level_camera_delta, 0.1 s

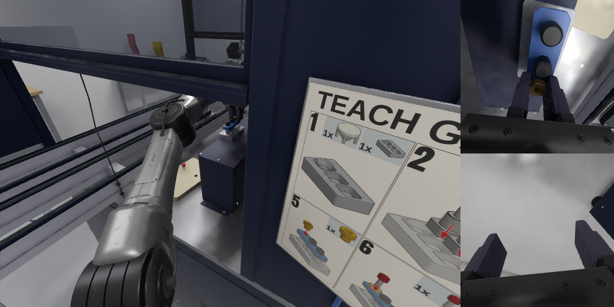R 72 749 -213, 0 100 0, -9 0 100, 94. L 24 317 760, 0 100 0, -86 0 51, 21. Base. Head 85 33. Camera 1378, 0 54 84, 100 0 0

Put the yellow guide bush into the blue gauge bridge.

R500500500 L500500500500500500516 B500500500
